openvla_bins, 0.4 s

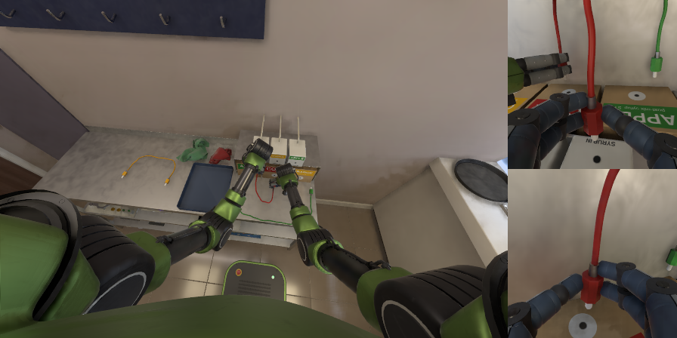R 121 98 1011, -40 33 85, -92 -13 -38, 12, tips 0 -16 144, 12 12 146, -12 13 147. L 19 7 897, 25 41 88, -93 -13 33, 11, tips 0 16 144, 12 -12 146, -12 -14 147. Base. Camera 950, 0 -56 -83

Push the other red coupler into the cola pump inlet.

128 126 131 128 128 128 0 128 128 128 128 128 128 128 128 128 129 125 129 128 128 128 0 128 130 130 128 126 129 128 126 129 128 128 128
